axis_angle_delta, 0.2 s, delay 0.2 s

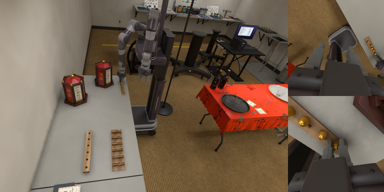R 283 -19 25, 0 0 -100, 82 -58 0, 17. L 146 425 341, 0 0 -100, 70 -71 0, 56. Base. Camera 435 1521 1105, -22 -74 -63, -98 18 13

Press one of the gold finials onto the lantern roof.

right position: 0.3 -1.6 5.0; gripper: 0.0
left position: 0.0 0.0 0.0
base: 0.0 0.0 0.0
